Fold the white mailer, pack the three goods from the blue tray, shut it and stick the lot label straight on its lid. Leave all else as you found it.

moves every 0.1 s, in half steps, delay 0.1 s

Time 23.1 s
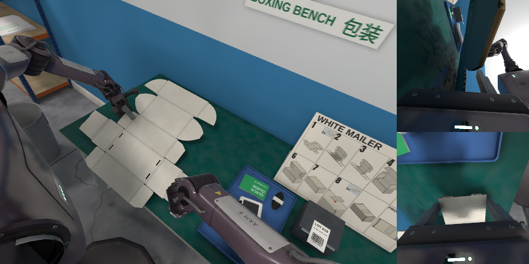C547 R511666332512590543445542428102e549569250 L455656405564508424482405475060e386586398

L500496498500500500493
hold
L501498496
L501498496500500500504
hold
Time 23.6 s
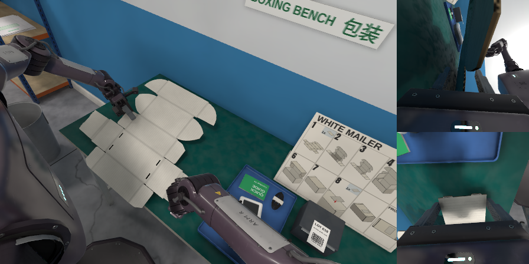C547 R511667332512590543445542428102e549569250 L455656405564508424482405475054e386586398

L499498496500500500493
hold
L500498498500500500493
L500498498
L501498496500500500493
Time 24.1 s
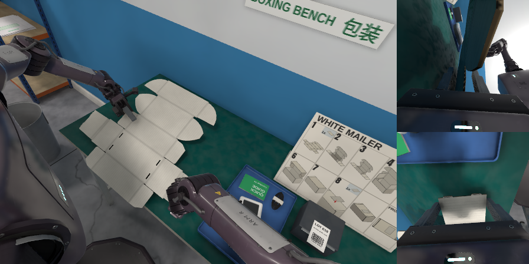C547 R511666332512590543445542428102e549569250 L455656405564508424482405475039e386586398

hold
L498498498502500500493
hold
L500498498500500500493
L501498496500500500493
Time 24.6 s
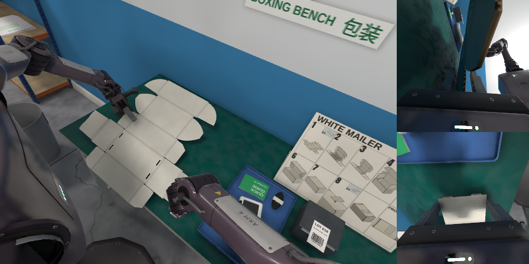C547 R511667332512590543445542428102e549569250 L455656405564508424482405475034e386586398

hold
hold
L500496498500500500493
hold
L498498498500500500493
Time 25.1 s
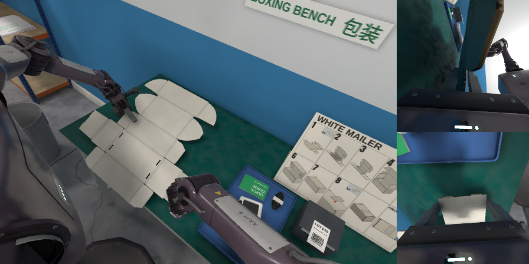C547 R511667332512589543445542428102e549569250 L455656405564508424482405475020e386586398

hold
L501498496500500500495
L501498496
L501498496500500500497
hold
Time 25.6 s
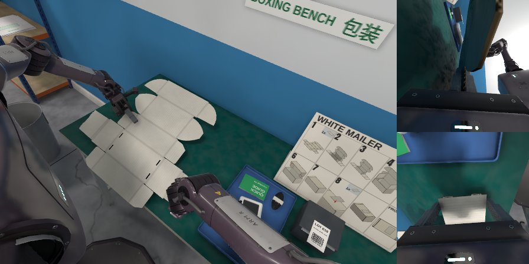C547 R511667332512590543445542428102e549569250 L455656405564508424482405475006e386586398

hold
hold
L499498496500500500497
hold
hold
L500496498500500500504
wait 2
